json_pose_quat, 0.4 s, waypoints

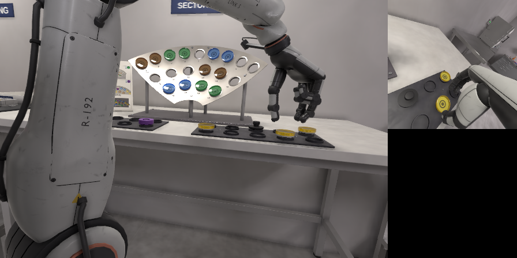R 534 -350 929, 1 0 -100, 42 -91 0, 64, tips 21 24 177, 34 109 178, 9 109 178, -14 57 94, -31 56 84. Base. Camera -144 -202 1007, 96 20 -21, 21 -98 5
{"arm": {"position": [0.534, -0.350, 0.929], "rotation": [0.001, -0.976, -0.217, -0.005], "gripper": 0.064, "thumb": [0.021, 0.024, 0.177], "index": [0.034, 0.109, 0.178], "middle": [0.009, 0.109, 0.178], "ring": [-0.014, 0.057, 0.094], "little": [-0.031, 0.056, 0.084]}, "base": [0.000, 0.000, 0.000]}

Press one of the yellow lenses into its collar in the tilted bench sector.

{"arm": {"position": [0.533, -0.351, 0.921], "rotation": [-0.002, -0.976, -0.217, -0.001], "gripper": 0.065, "thumb": [0.021, 0.023, 0.177], "ring": [-0.014, 0.057, 0.093], "little": [-0.030, 0.056, 0.084]}}
